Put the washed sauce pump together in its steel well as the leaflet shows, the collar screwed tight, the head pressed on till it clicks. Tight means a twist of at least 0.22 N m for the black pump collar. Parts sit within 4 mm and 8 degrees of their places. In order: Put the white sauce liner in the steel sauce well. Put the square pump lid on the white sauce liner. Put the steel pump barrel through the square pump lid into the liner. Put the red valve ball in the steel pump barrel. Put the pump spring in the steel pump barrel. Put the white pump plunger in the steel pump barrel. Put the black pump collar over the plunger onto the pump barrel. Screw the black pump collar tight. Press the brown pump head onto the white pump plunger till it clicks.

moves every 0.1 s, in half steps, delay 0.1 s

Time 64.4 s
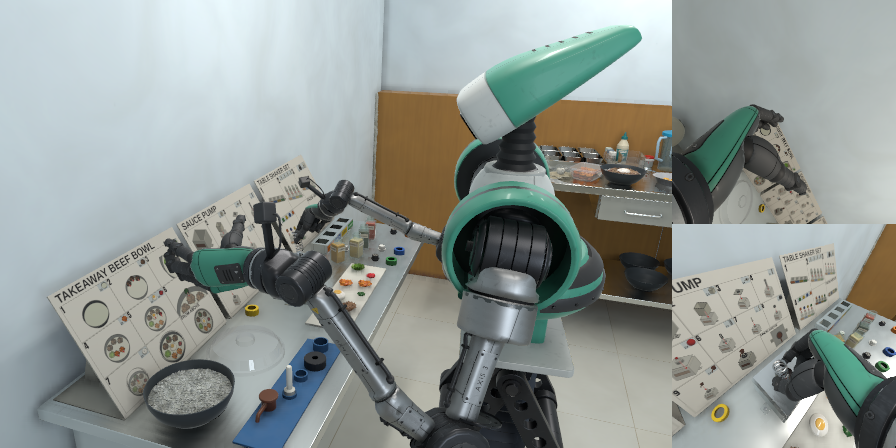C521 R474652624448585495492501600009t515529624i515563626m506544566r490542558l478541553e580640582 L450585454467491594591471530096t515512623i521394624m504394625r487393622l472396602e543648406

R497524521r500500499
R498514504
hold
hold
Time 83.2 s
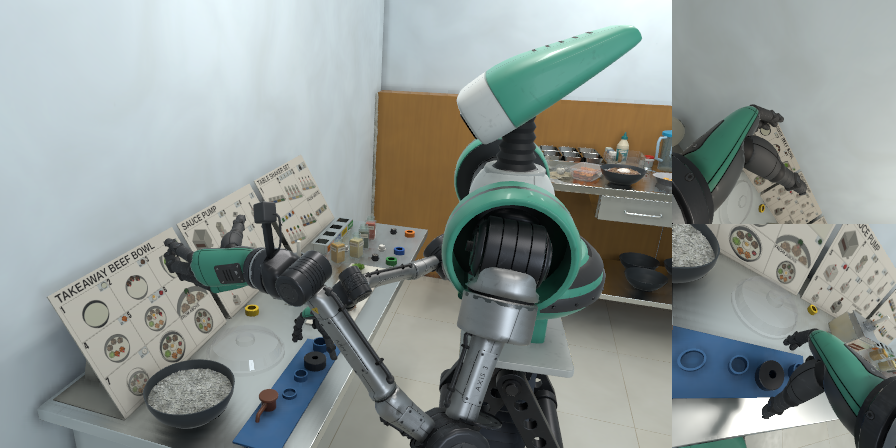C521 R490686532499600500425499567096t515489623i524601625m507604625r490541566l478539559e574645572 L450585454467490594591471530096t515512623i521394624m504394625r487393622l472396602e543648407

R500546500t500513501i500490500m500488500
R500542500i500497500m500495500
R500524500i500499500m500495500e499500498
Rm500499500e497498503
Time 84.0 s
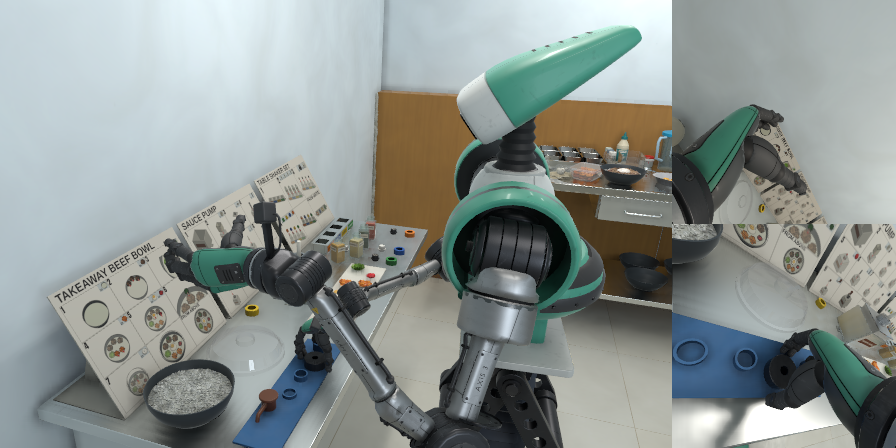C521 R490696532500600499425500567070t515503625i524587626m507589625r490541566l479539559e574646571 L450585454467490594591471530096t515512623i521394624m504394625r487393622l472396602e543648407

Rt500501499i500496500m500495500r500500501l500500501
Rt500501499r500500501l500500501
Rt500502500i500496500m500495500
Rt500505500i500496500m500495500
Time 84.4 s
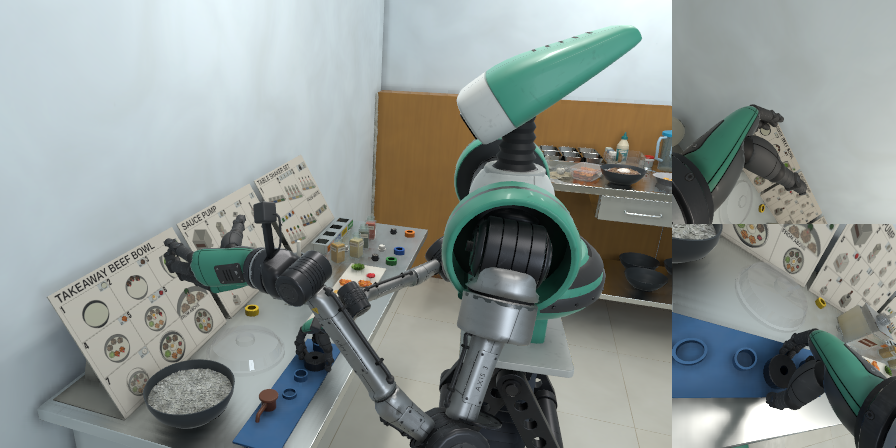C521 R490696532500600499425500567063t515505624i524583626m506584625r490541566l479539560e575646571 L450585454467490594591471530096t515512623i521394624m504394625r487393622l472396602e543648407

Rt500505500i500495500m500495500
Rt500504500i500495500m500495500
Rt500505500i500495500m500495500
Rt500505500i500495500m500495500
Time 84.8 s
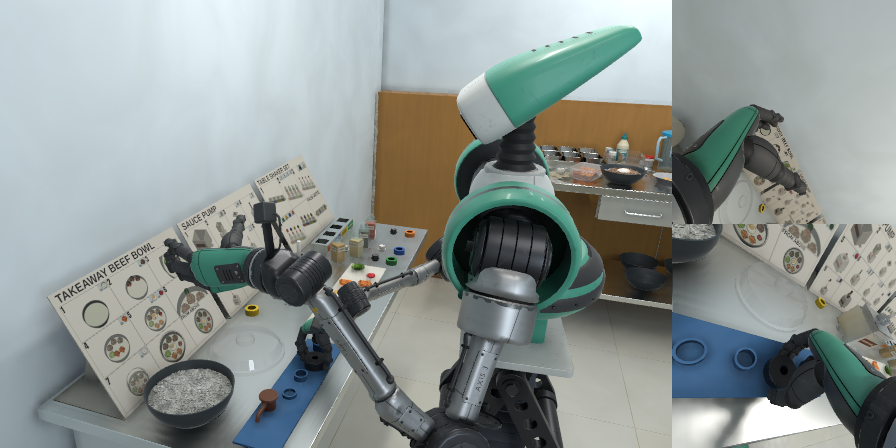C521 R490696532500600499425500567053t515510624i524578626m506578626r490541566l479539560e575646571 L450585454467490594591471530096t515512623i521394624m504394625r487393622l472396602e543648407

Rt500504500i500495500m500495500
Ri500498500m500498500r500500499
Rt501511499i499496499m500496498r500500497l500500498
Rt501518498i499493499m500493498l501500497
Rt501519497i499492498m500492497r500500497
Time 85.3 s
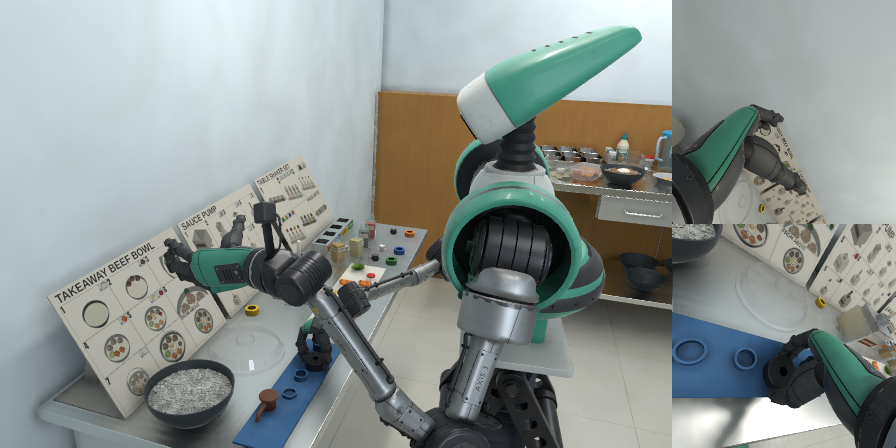C521 R490696532500600499425500567047t515513624i523575626m506575625r490541564l479539558e574646571 L450585454467490594591471530096t515512623i521394624m504394625r487393622l472396602e543648407

Rt501519497i499490498m500490497r500500497l501501497
Ri499489498r500500497
Rr500500497l500500498
Rm499491498r500500497l500500498
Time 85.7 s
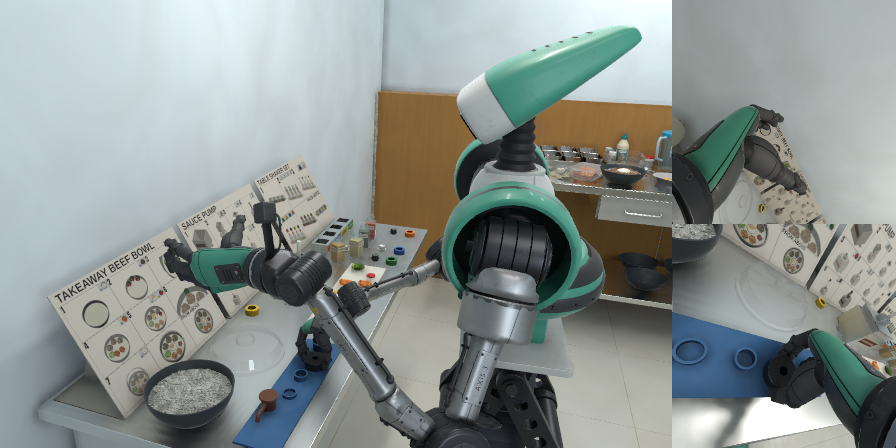C521 R490696532500600499425500567047t515513624i524575625m507575625r490541561l479540555e575646571 L450585454467490594591471530096t515512623i521394624m504394625r487393622l472396602e543648407

hold
R500494500r500501497l500501498
R498476507502498499500
R496454517502494499500
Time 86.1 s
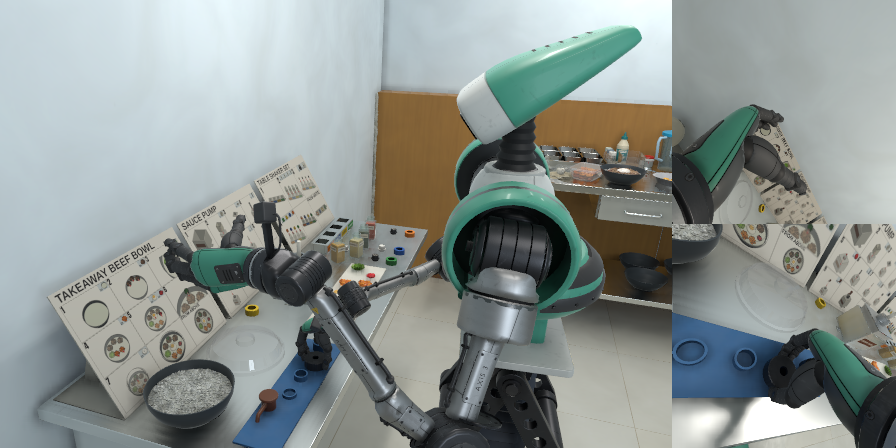C521 R490694532500600500425500566047t515513624i524575625m506575625r490541557l478541553e574646571 L450585454467490594591471530096t515512623i521394624m504394625r487393622l472396602e543648407

R493442543500482500500r500501499l500501498
R490438570500470500500
R485442590500464500500e524442588
R484448594500462500500t500519497r500501499e527432588
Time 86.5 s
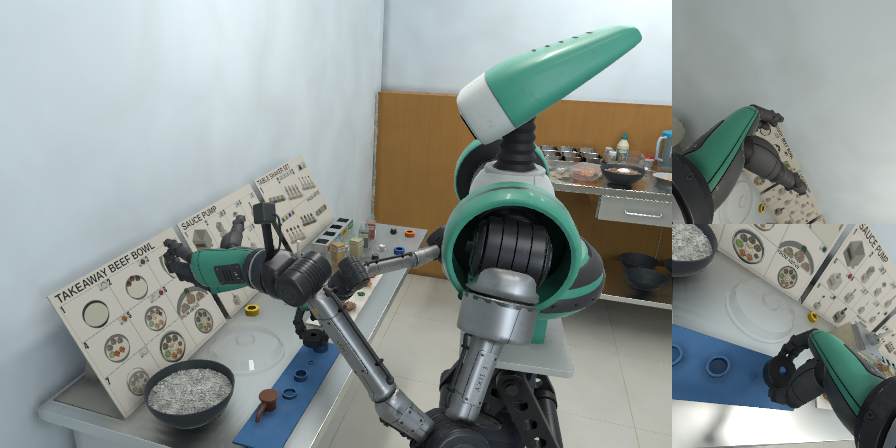C521 R488683542500600500416500554047t515513624i524575625m506575625r490542557l478542551e576641580 L450585454467490594591471529096t515512623i521394624m504394625r487393622l472396602e543648407

R484454597500462500500
R484456597499462498500
R484456597497462500500
R485454598498462501500
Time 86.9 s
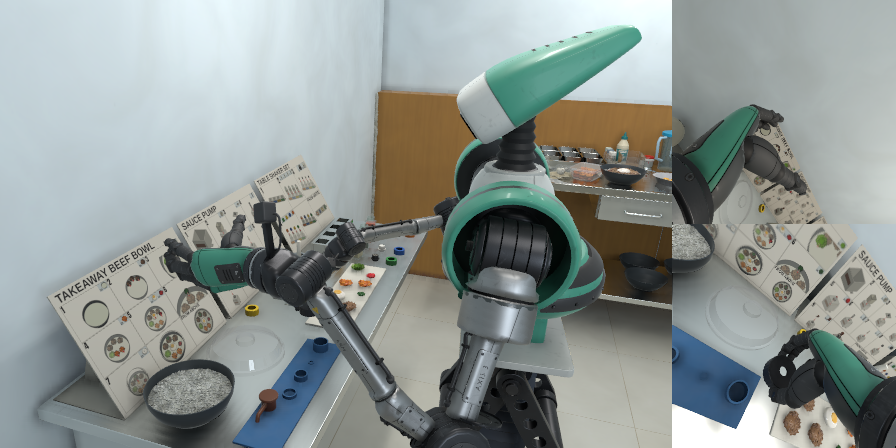C521 R485674562501600501404500529046t514513624i524575625m506575625r490543556l478542551e582627596 L450585454467490594591471529096t515512623i521394624m504394625r487393622l472396602e543648407

R485454598498462501500
R483454600500462500500
R482454598500462500500
R484456597498462501500
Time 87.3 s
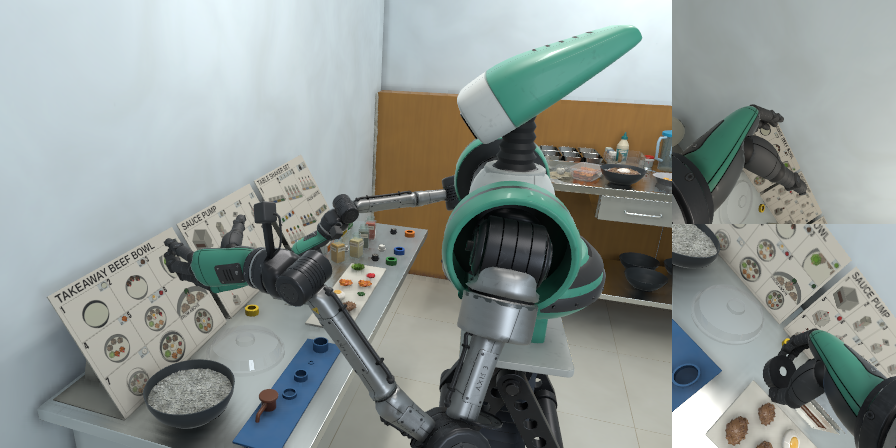C521 R481663585501600501400501497046t514513624i524575625m506575625r490543556l478542551e587610607 L450585454467490594591471530096t515512623i521394624m504394625r487393622l472396602e543648407

R484454597498462501500
R484456597500462500500
R485456598500462500500
R484458597500462500500
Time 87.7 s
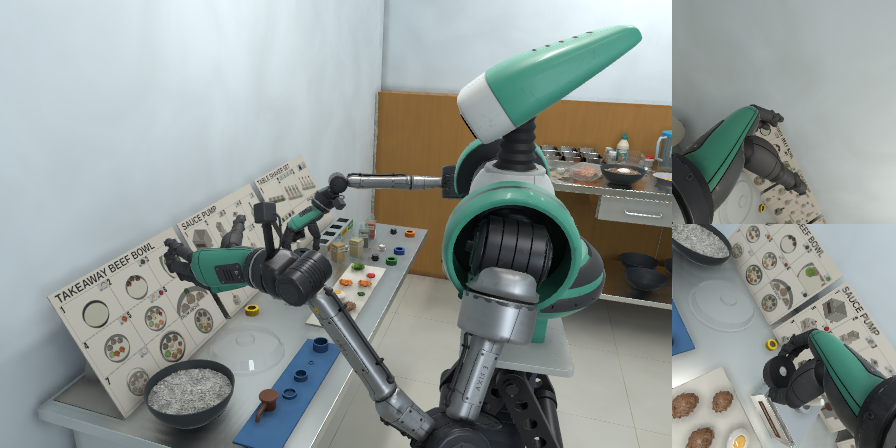C521 R478655602500600500404500474046t514513624i524575625m506575625r490543556l478542551e585606608 L450585454467490594591471530096t515512623i521394624m504394625r487393622l472396602e543648407

R482464595500462500500
R483472590501464502500
R490492570501472502500
R494514545502482499500
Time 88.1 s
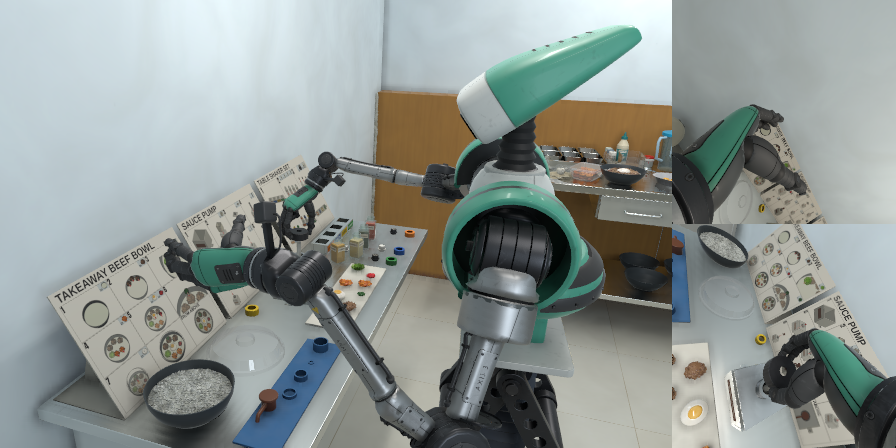C521 R474649623499600499415499448046t514513624i524575625m506575625r490543556l478542551e569607605 L450585454466491594591471530096t515512623i521394624m504394625r487393622l472396602e543648407

R498532523502492499500
R499536508
R501524502
hold
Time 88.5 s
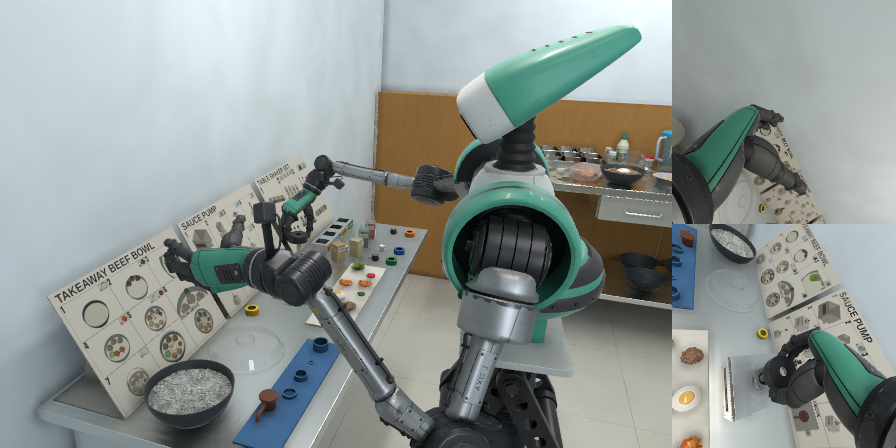C521 R474655626500600499417499445046t514513624i524575625m506575625r490543556l478542551e565608603 L450585454467490594591471530096t515512623i521394624m504394625r487393622l472396602e543648407

R501500502
hold
R500500500
R499504498
R502508499499500498500
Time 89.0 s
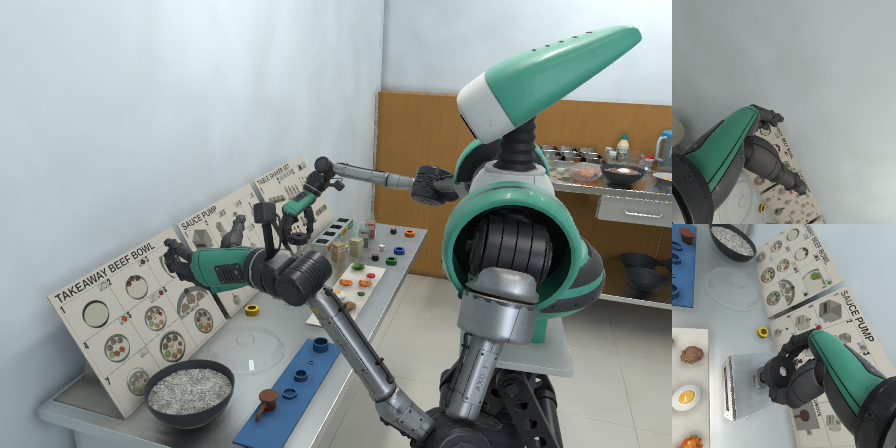C521 R474655626500600500416500445046t514513624i524575625m506575625r490543556l478542551e565608603 L450585454467490594591471530096t515512623i521394624m504394625r487393622l472396602e543648407

R502510499
R500512500499500498500
R499512498
R499510498
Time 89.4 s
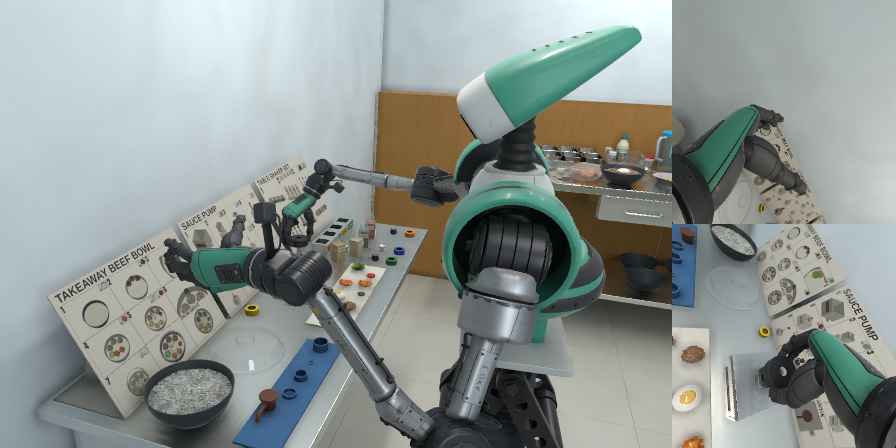C521 R474657626501600499416500445046t514513624i524575625m506575625r490543556l478542551e564608602 L450585454467490594591471530096t515512623i521394624m504394625r487393622l472396602e543648407

R500510500
R501512502
R501512502
R500510500
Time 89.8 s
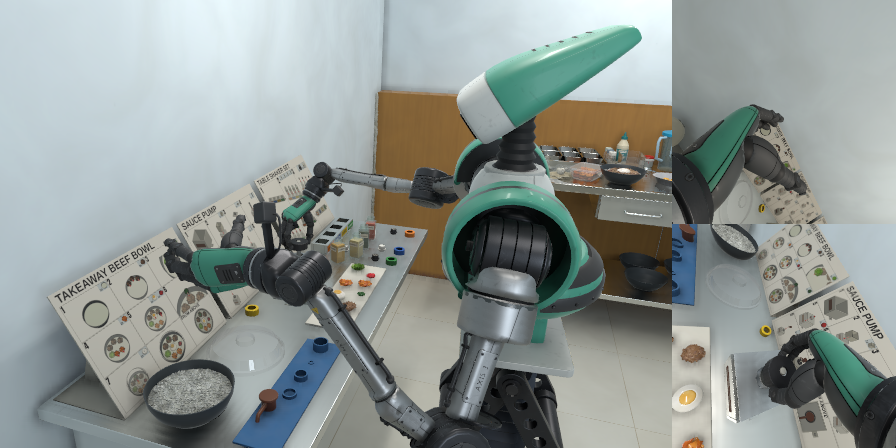C521 R474660626501600499416500445046t514513624i524575625m506575625r490543556l478542551e564609602 L450585454467490594591471530096t515512623i521394624m504394625r487393622l472396602e543648407

R500510500
R500512500
R502512499
R502510499
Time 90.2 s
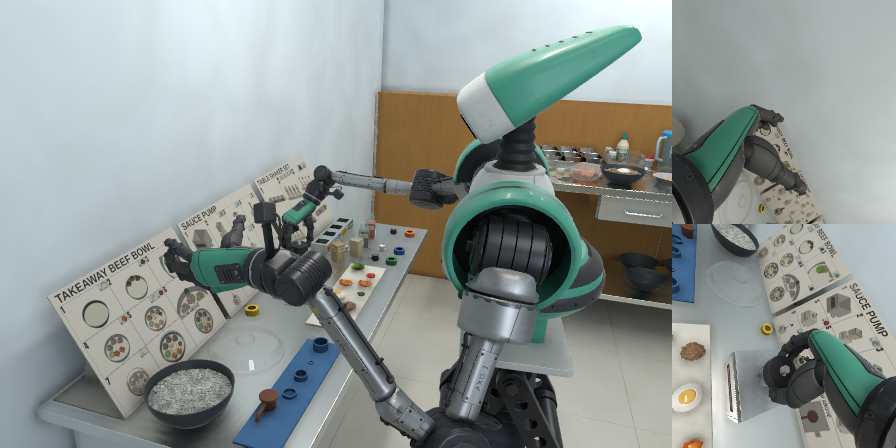C521 R474662626501600499416500445046t514513624i524575625m506575625r490543556l478542551e564610601 L450585454467490594591471530096t515512623i521394624m504394625r487393622l472396602e543648407

R500510500
R500512500
R500512500
R500512500t502519497m501491498
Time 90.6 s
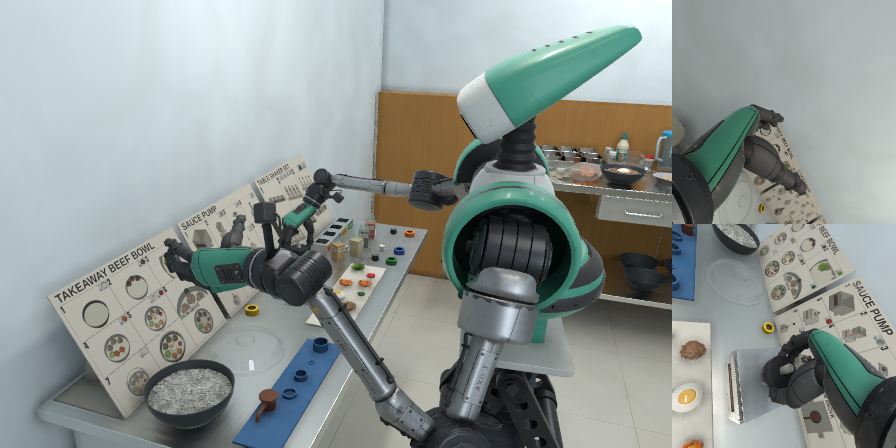C521 R474665626501600499416500445046t514513624i524575625m506575625r490543556l478542551e563611601 L450585454467490594591471530096t515512623i521394624m504394625r487393622l472396602e543648407

R500510500
R500510500
R500512500
hold
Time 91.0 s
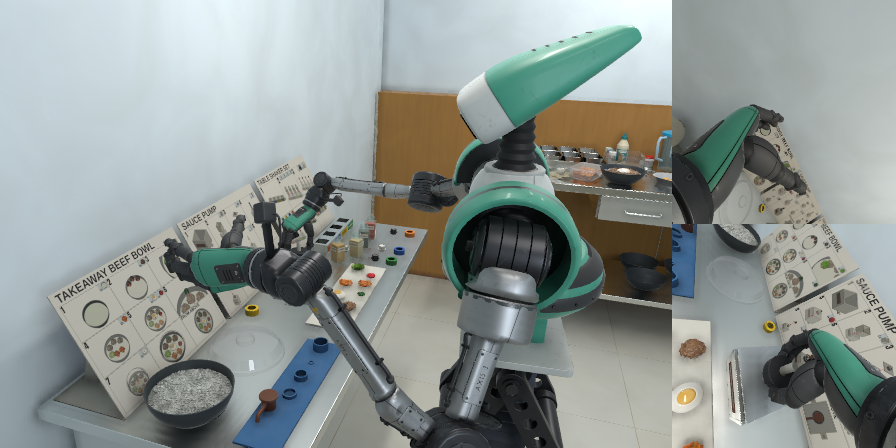C521 R474667626501600499416500445047t515513624i524575625m507575625r490543556l478542551e562611600 L450585454467490594591471530096t515512623i521394624m504394625r487393622l472396602e543648407

hold
hold
R501502502500518500500
R501502502500542500500
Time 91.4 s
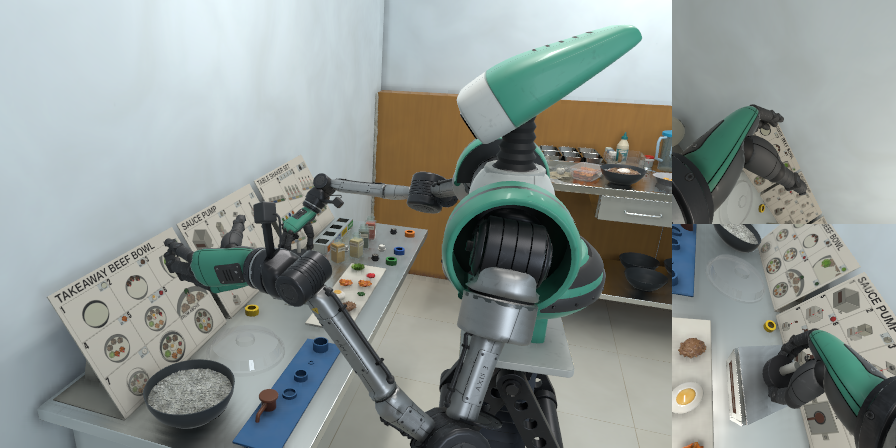C521 R474668626501600499416500445047t515513624i524575625m507575625r490543556l478542551e562612600 L450585454467490594591471530096t515512623i521394624m504394625r487393622l472396602e543648407

R503502503500566500500e571502526
R503502503500582500500
R501502502500590500500e561494518
R502504499498590501500e541520499
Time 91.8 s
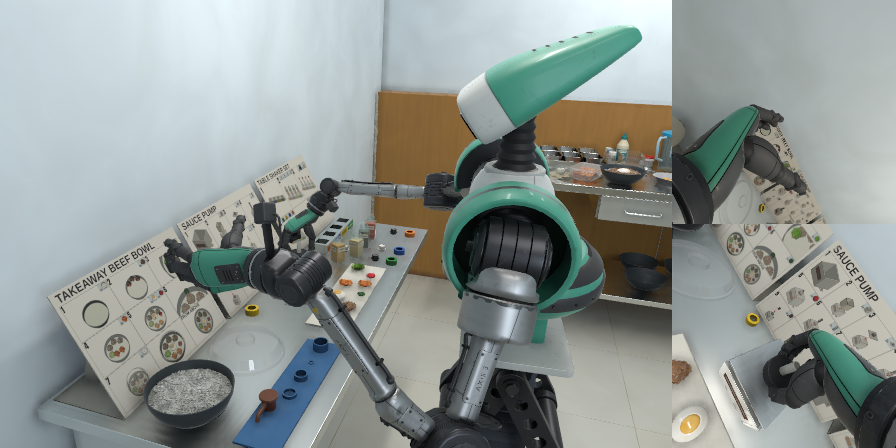C521 R474668626501600499401501484046t515513624i524575625m507575625r490543556l478542551e575612604 L450585454467490594591471529096t515512623i521394624m504394625r487393622l472396602e543648406

R502504499500592500500e521544482
R502504499500598500500
R502504499500602500500
R502504499502602499500
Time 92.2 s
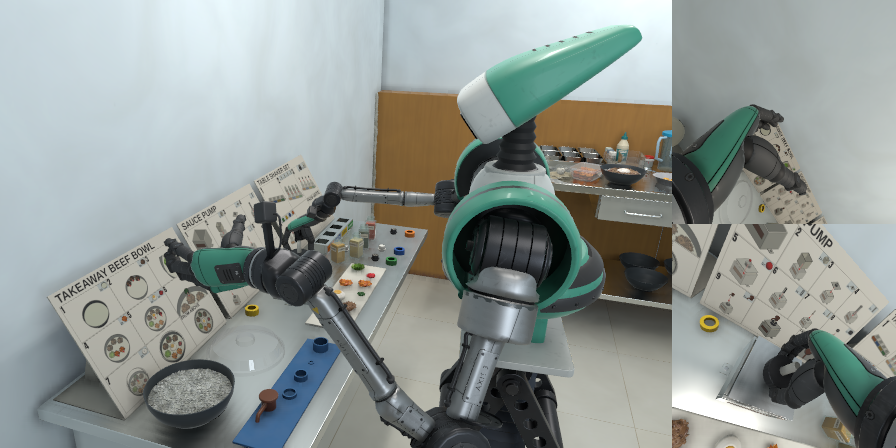C521 R474668627499600498417500556046t514514624i524575625m507575625r490543556l478542551e579619601 L450585454467490594591471530096t515512623i521394624m504394625r487393622l472396602e543648407

R502502499502604499500t504518497
R503502500502604499500
R502502499502604499500
R503502497502604499500
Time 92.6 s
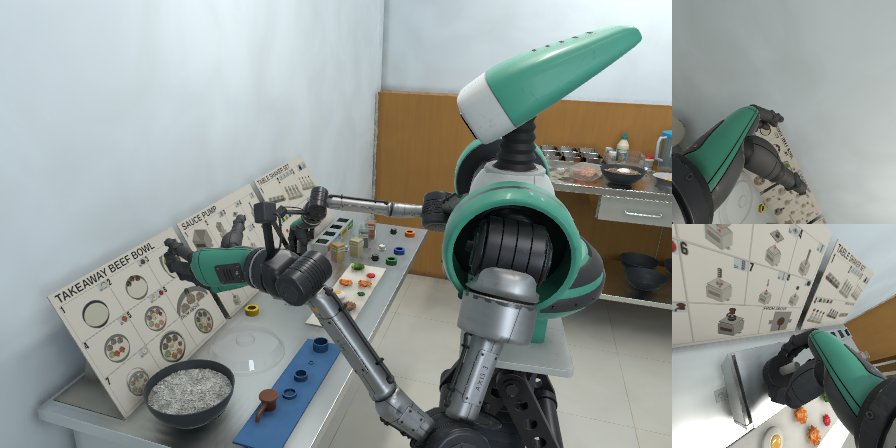C521 R475668627497600499468500595047t515513624i524575625m507575625r490543556l478542551e570624595 L450585454467490594591471530096t515512623i521394624m504394625r487393622l472396602e543648407

R502502496502604499500
R500502497500602500500
R500502497499584498500
R500502497500552497500
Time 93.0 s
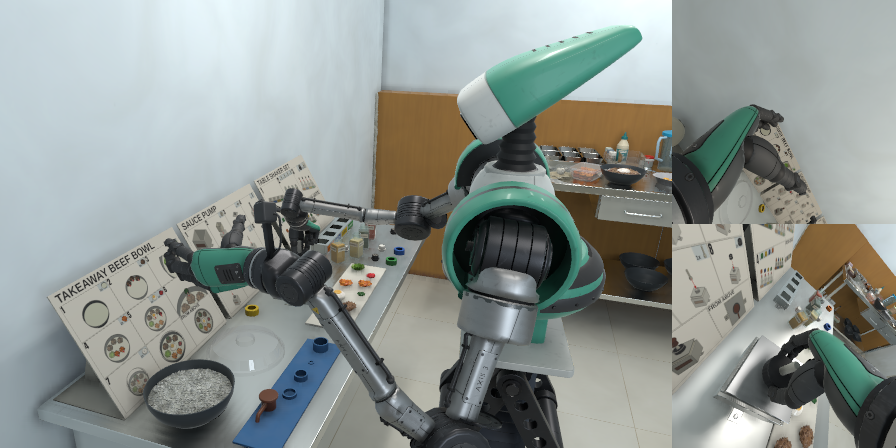C521 R475668627497600501547501588047t515513624i524575625m507575625r490543556l478542551e546621581 L450585454466490594591471530096t515512623i521394624m504394625r487393622l472396602e543648407

R500500497502528499500
R500500497500520500500
R500502497500518500500
R499502498500518500500
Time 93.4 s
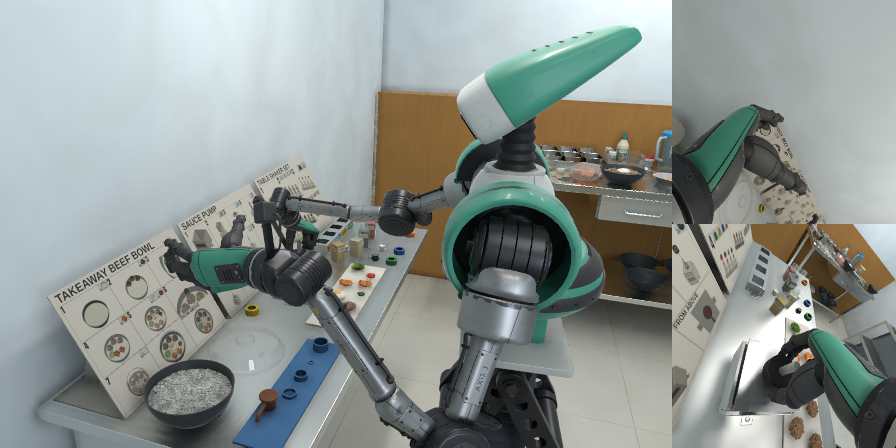C521 R475669627498600501564500577046t516513624i524575625m507575625r490543556l478542551e541618579 L450585454467490594591471530096t515512623i521394624m504394625r487393622l472396602e543648407

R499500498500514500500
Rt501519498
hold
hold
